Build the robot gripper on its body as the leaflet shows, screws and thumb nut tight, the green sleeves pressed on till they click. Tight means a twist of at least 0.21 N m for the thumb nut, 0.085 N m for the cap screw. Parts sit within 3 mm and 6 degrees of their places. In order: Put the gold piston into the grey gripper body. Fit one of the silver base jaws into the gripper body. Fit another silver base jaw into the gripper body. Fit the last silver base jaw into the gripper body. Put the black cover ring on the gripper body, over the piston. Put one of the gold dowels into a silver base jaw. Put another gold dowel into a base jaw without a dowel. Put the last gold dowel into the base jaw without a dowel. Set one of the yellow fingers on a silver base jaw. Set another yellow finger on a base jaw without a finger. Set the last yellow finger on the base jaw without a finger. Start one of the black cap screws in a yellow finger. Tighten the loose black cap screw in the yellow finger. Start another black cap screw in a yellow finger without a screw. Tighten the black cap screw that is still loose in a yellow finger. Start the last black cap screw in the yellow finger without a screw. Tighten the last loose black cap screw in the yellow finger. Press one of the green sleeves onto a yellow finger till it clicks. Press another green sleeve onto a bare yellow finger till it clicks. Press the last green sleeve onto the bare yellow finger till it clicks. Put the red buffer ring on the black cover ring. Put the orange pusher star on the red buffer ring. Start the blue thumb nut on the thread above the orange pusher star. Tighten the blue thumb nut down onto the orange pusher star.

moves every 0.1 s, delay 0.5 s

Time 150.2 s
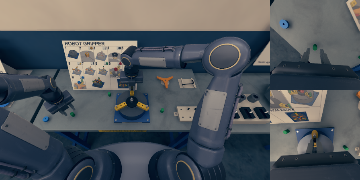C555 R495639349500600500600500494009e557552311 L411650319500600500570500571035e428533269 E500554

R501500499500557500500e489493493
R501500499500553500510
R501499499500534500504
R501499499500508500500
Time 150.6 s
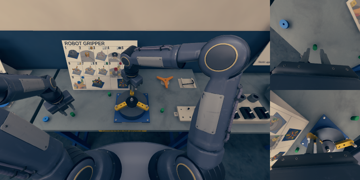C555 R495639349500600500563500422009e553548307 L411649319500600500570500571035e428533269 E500554

R500499499500479500500
R501500499500456500500
R501499499500445500500e513508510
R501499499500443500500
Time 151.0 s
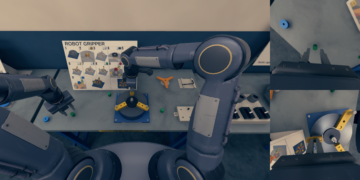C555 R495639349500600500491500400009e548545304 L411650319500600500570500571035e428533270 E500554

R500499499500444500500
R500499499500443500500
R501500499500445500500e512510511
R501500499500444500500
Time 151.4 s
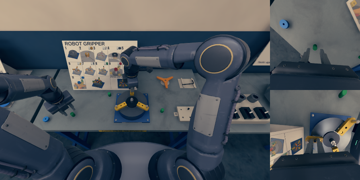C555 R495639349500600500529500404013e549545305 L411650319500600500570500571035e428533270 E500554

R501499499500445500500
R501499499500444500500
R500500499500443500500e511513511
R500500499500444500500
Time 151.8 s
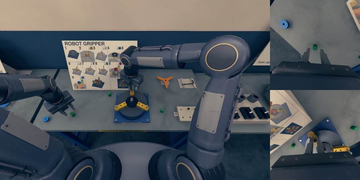C555 R495639349500600500590500457013e554549308 L411650319500600500570500571035e428533269 E500554

R501499499500444500500
R501499499500444500500
R501500499500443500500e509514511
R500500499500444500500
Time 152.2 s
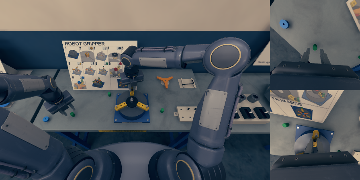C555 R495639349500600500593500537013e558553312 L411650319500600500570500571035e428533269 E500554

R500499499500444500500
R501499499500444500500e507515509
R501499499500443500500
R501500499500443500500
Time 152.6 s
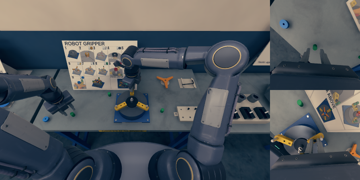C555 R495639349500600500535500594013e562558316 L410650319500600500570500571035e428533269 E500554

R500500499500444500500e505515509
R500500499500444500500
R501500499501443500500
R501499499501444500500e505515508
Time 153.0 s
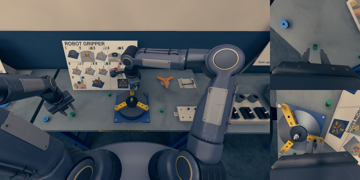C555 R495639349500600500455500590013e566563320 L411650319500600500570500571035e428533269 E500554

R500499499500444500500
R501500500500445500500
R501501499500443500500e503516507
R501500498500447500500
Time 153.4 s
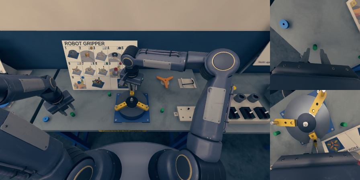C555 R495639349500600500404500527013e568570324 L410650319500600500570500571035e428533269 E500554

R500500499500466500500
R500499499500488500500
R500499499500498500500
R500499499500500500487
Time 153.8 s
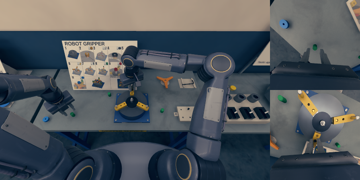C555 R495639349500600500414500448013e570575327 L411650319500600500570500571035e428533269 E500554

hold
hold
hold
hold
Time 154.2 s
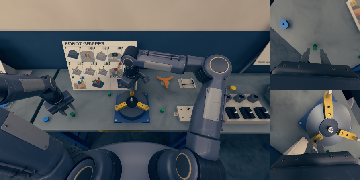C555 R495639349500600500442500419013e570579328 L410650319500600500570500571035e428533269 E500554

hold
hold
hold
R501500499500523500500
R501500499500546500500e499491496
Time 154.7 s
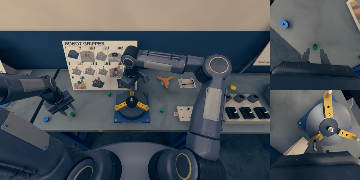C555 R495639349500600500442500419008e570579329 L411650319500600500570500571035e428533269 E500554

R501500499500556500500
R501500499500556500500
R501500499500556500500e497487494
R501500499500556500500
R501500499500556500500
R501500499500557500500e495487493
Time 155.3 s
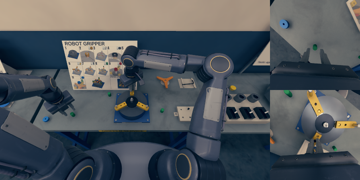C555 R495639349500600500413500450008e570577328 L411650319500600500570500571035e428533269 E500554

R501500499500556499500
R501500499500557499500
R501500499500556500500e494488493
R501500499500556500500
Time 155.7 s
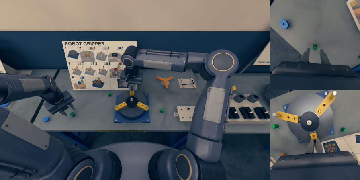C555 R495639349500600500404500530008e569571325 L411650319500600500570500571035e428533269 E500554

R501500499500557500500
R501500499500556500500e492488492
R501500499500556500500
R501500499500557500500
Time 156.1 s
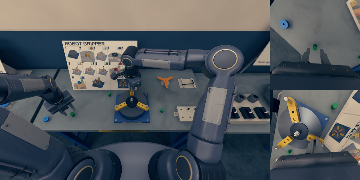C555 R495639349500600500457500590008e566565321 L411650319500600500570500571035e428533269 E500554

R501500499500557500500e491490492
R501500499500556500500
R501500499500556500500
R501500499500556500500
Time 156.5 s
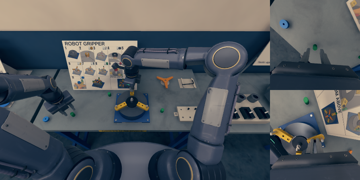C555 R495639349500600500537500593008e563559318 L411650319500600500570500571035e428533269 E500554

R501500499500557500500e490492493
R501500499500557500500
R501500499500557500500
R501500499500556500500
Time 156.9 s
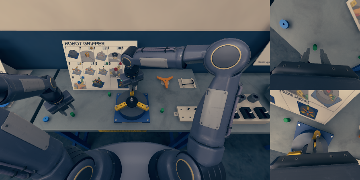C555 R495639349500600500594500535008e560554314 L411650319500600500570500571035e428533269 E500554

R501500499500557500500
R501500499500556500500e490494493
R501500499500555500500
R501500499500553500510
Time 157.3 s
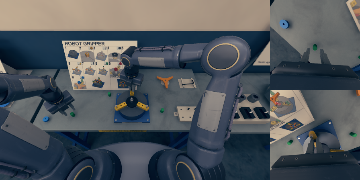C555 R495639349500600500589500454008e555550310 L411650319500600500570500571035e428533269 E500554

R501500499500534500505
hold
hold
hold
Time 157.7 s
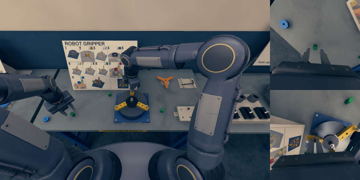C555 R495639349500600500526500404008e550546306 L411650319500600500570500571035e428533269 E500554

hold
R500499499501496500500
R500499499500478500500
R501499499500459500500
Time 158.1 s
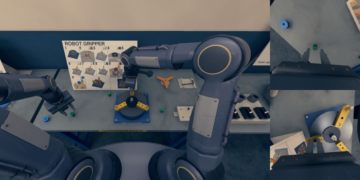C555 R495640349500600500486500401017e547545303 L411650319500600500570500571035e428533269 E500554

R501499499500448500500e513508510
R501499499500446500500
R501499499500445500500
R501499499500446500500
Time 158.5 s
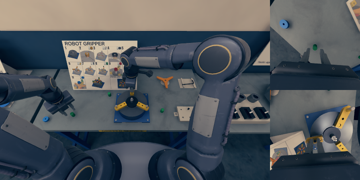C555 R495640349500600500492500400013e547545303 L411650319500600500570500571035e428533269 E500554

R500500499500446500500e511510511
R500500499500446500500
R501499499500446500500
R501499499500447500500
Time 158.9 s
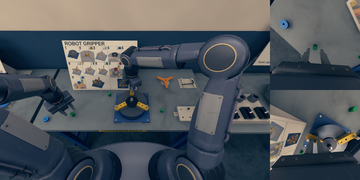C555 R495639349500600500561500421013e552547307 L411650319500600500570500571035e428533269 E500554

R501500499500446500500e510512511
R500500499500446500500
R501499499500447500500
R501499499500447500500
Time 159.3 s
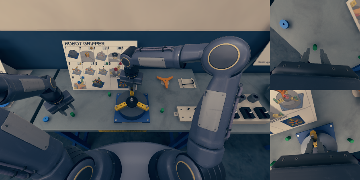C555 R495639349500600500599500489013e556551311 L411650319500600500570500571035e428533269 E500554

R501499499500447500500e508513510
R500500499500446500500
R501500500500446500500
R501500499500446500500e507514509
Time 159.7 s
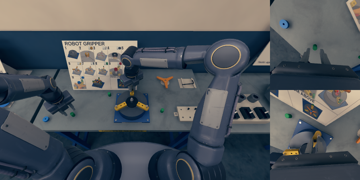C555 R495639349500600500578500563013e560555314 L410650319500600500570500571035e428533269 E500554

R501499499500446500500
R500500499501447500500
R500499499501445500500e506515509
R501500499500446500500
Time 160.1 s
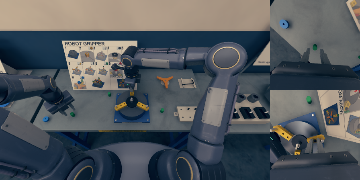C555 R495639349500600500511500599013e564560318 L410650319500600500570500571035e428533269 E500554

R501500499500446500500
R500500499500447500500
R500499499500446500500e504515508
R501500499500447500500
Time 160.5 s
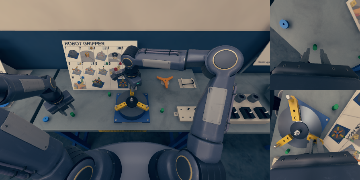C555 R495639349500600500437500578013e566565321 L410650319500600500570500571035e428533269 E500554

R501500499500446500500
R500500499500449500500e502514506
R500499499500468500500
R501500499500488500500
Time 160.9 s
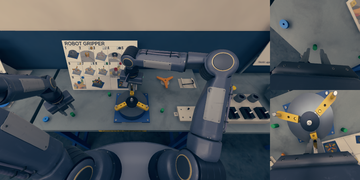C555 R495639349500600500400500509013e568571325 L410650319500600500570500571035e428533269 E500554

hold
R501499499500500500487
hold
hold
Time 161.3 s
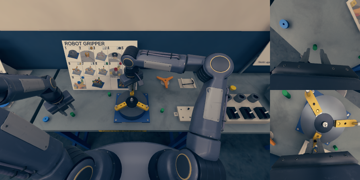C555 R495639349500600500420500440013e570577327 L411650319500600500570500571035e428533269 E500554

hold
hold
hold
R500500499501521500500
R500500499501542500500e498491496
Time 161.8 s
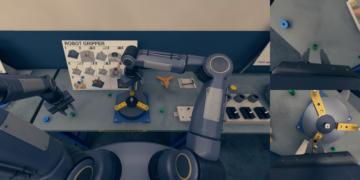C555 R495639349500600500423500436009e570578328 L410649319500600500570500571035e428533269 E500554

R501500499500551500500
R501500499500551500500
R501500499500551500500e497488494
R501500499500550500500
R501500499500551500500
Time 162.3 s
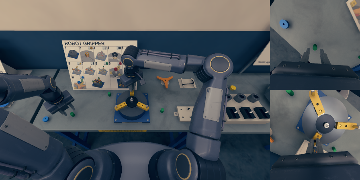C555 R495639349500600500417500445008e570577327 L410649319500600500570500571035e428533269 E500554

R501500499500551500500e495488494
R501500499500552500500
R501500499500551500500
R501500499500550499500e494489494
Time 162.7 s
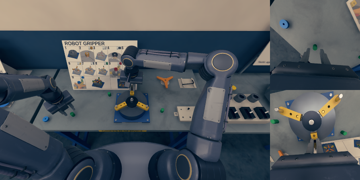C555 R495639349500600500401500517008e569571325 L411649319500600500570500571035e428533269 E500554

R501500499500551499500
R501500499500551500500
R501500499500551500500e494490493
R501500499500551500500
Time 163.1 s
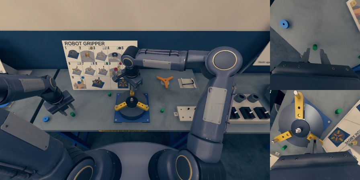C555 R495639349500600500440500580008e567566322 L411650319500600500570500571035e428533269 E500554

R501500499500551500500
R501500499500551500500
R501500499500552500500e492491493
R501500499500553500500
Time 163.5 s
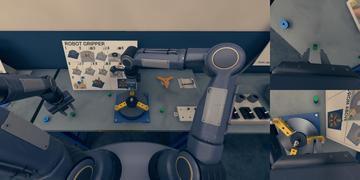C555 R495640349500600500510500599008e564561319 L411650319500600500570500571035e428533269 E500554

R501500499500552500500
R501500499500552500500
R501500499500553500500e491492492
R501500498500552500500
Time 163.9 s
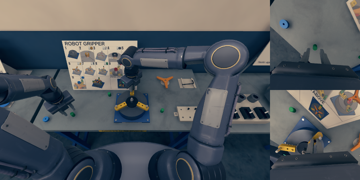C555 R495640349500600500575500566008e561556315 L411650319500600500570500571035e428533269 E500554

R501500499500550500500
R501499499500496500500
hold
hold
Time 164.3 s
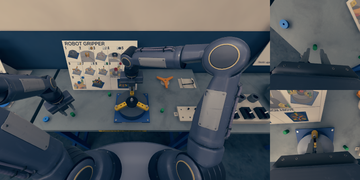C555 R495640349500600500600500494008e557552311 L411650319500600500570500571035e428533269 E500554

hold
hold
R501500499500521500500
R501500499500544499500e492495494
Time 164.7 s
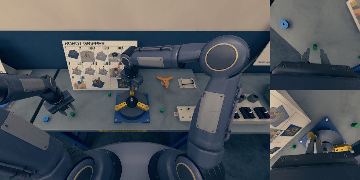C555 R495639349500600500587500452008e554549309 L411650319500600500570500571035e428533269 E500554

R501500499500554499500
R501500499501556500500
R501500499501556500500
R500500499500551500510
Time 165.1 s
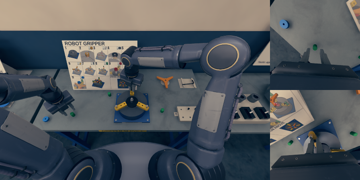C555 R495639349500600500591500459008e555550309 L411650319500600500570500571035e428533269 E500554

R500500499500533500504
Re500500500
R501500499500502500500
hold
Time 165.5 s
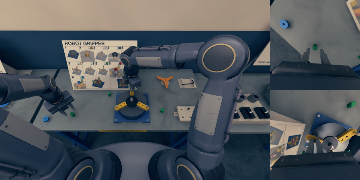C555 R495639349500600500536500407009e551547306 L411649319500600500570500571035e428533269 E500554

hold
hold
hold
hold
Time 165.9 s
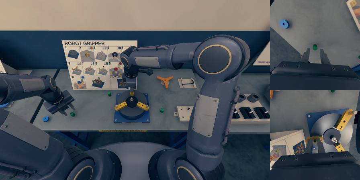C555 R495639349500600500498500400019e548545304 L411649319500600500570500571035e428533269 E500554

R502484499501498500500
R508472498501495500509
R525478493500482501500
R543493489499468500500
R552503487500462500500
R554506487500461500500
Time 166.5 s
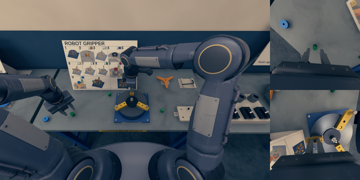C555 R495639349501600500497500400013e548545304 L411649319500600500570500571035e428533269 E500554

R554506486500460500500
R553506487500460499500
R554506486500459499500
R553506487499460500500
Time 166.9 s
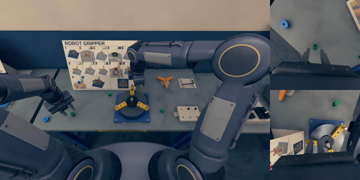C555 R505632347500600500523500403016e557541298 L411649319500600500570500571035e428533269 E500554

R552505487499461500500
R552506487500460499500
R552506486500460499500
R552506487500460499500
